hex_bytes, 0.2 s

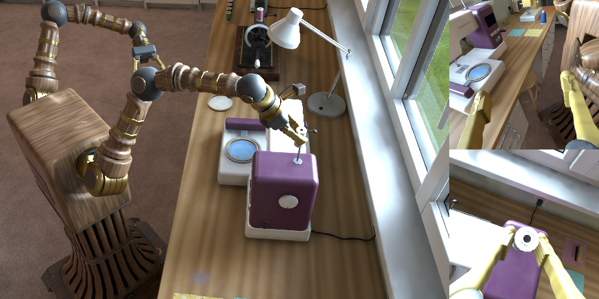R 200 765 813, 66 75 2, 3 1 -100, 27. L -279 896 1279, 32 39 -86, -92 -8 -38, 100. Camera 1954, 0 71 70, 100 0 0

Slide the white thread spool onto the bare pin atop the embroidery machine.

7EB8008297EA805813E73800800800800800800000
